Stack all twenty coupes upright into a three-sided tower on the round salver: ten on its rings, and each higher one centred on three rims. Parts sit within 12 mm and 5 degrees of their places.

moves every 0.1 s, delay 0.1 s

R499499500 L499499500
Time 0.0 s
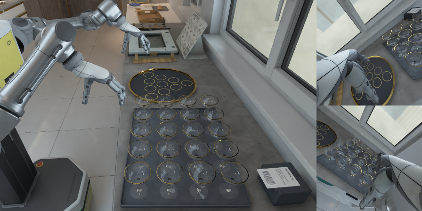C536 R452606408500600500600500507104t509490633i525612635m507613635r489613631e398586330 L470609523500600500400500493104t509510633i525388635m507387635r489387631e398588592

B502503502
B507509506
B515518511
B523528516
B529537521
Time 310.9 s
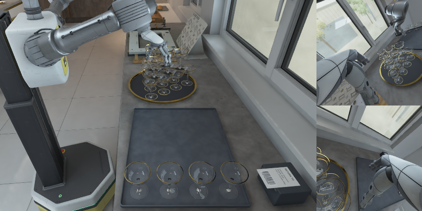C536 R499613506501600501585500447104t509490633i525613635m506612636r489613631e478542435 L448582623529595487413531538104t509510633i525388635m506387635r489387631e331573657

hold
R500500497
R502500492
R505500484
R508500478500501500500
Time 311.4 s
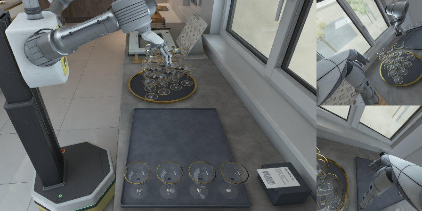C536 R500613504500600500585500447104t509490633i525613635m506612636r489613631e478542434 L448582624529595487413531538104t509510633i525388635m506387635r489387631e331573657

R512501471
R515502466500502500500
R518505460
R520507456500502500500
R521506453
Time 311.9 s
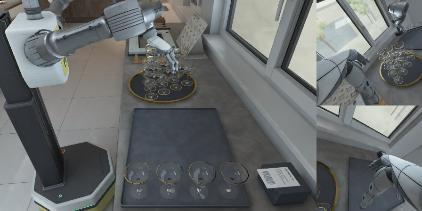C536 R508615487500600500583500445104t509490633i525613635m506612636r489613631e474544420 L448582624529595487413531538104t509510633i525388635m506387635r489387631e331573657

R521504453500502500500
R522502453500502499500
R522501453500502499500e483503471
R522502453500502500500
R522502453500502500500
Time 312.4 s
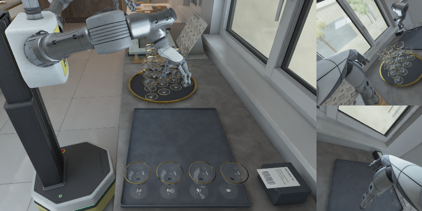C536 R520617463500600501582500442104t509490633i525613635m506612636r489613631e465548401 L448582623529595487413531538104t509510633i525388635m506387635r489387631e331573657

R521504453500502499500
R521504453500502499500
R520503452500502499500
R520502452500502500500
R520502452500502499500
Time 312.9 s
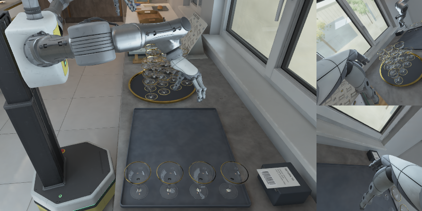C536 R531619439500600501580501440104t509490633i525613635m506612636r489613631e457551388 L448582623529595487413531538104t509510633i525388635m506387635r489387631e331573657

R521503452500502499500
R521505452500502499500e493503493
R522506452500503499500
R523504453
R524504452499502499500
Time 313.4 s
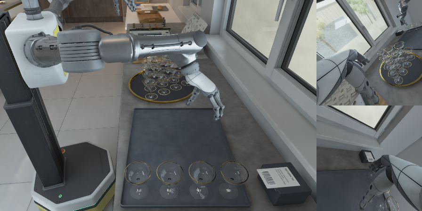C536 R543622414500600501577501436104t509490633i525613635m506612636r489613631e451553382 L448582623529595487413531538104t509510633i525388635m506387635r489387631e331573657

R524503452499502499500
R523503454500502499500
R520504457500502499500
R518506460500502499500
R516507465499502499500
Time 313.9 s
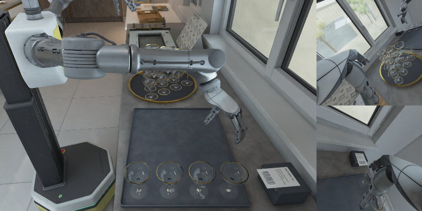C536 R555624389499600501575501434104t509490633i525613635m506612636r489613631e452557382 L448582623529595487413531538104t509510633i525388635m506387635r489387631e331573657

R514509468
R512511472500501499500
R511513475500501499500
R509515481
R506516486
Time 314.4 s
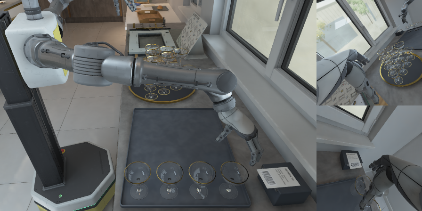C536 R562631373499600500574501432104t509490633i525613635m506612636r489613631e456563384 L448582623529595487413531538104t509510633i525388635m506387635r489387631e331573657

R504517492
R502516495
R501514499500501499500
R500510500
R499506500
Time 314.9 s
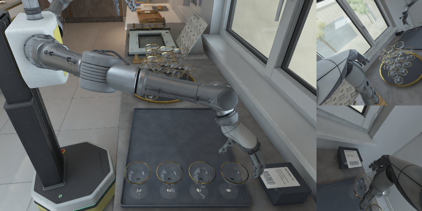C536 R564639370500600500573501432104t509490633i525613635m506612636r489613631e459569386 L448582623529595488413531538104t509510633i525388635m506387635r489387631e331573657

R498503500
R498501500
hold
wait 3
R498499501
R498498502
